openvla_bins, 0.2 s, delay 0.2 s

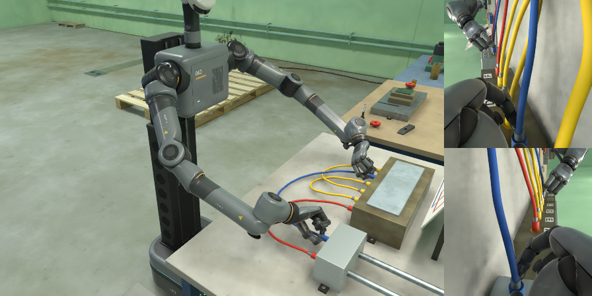R 311 272 1057, 65 76 -4, 58 -46 67, 5, tips 18 30 108, 25 58 109, 6 45 63, -14 43 56. L 576 111 1341, 53 82 -21, 70 -29 65, 5, tips 18 -30 108, 25 -58 109, 6 -45 63, -14 -43 56. Base. Camera 795, -2 -88 -48

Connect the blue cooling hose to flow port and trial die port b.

128 128 128 128 128 128 0 129 133 125 128 124 125 128 128 128 128 128 128 128 128 128 128 128 128 0 129 123 126 128 132 125 128 128 128 128 128 128 128 128 128
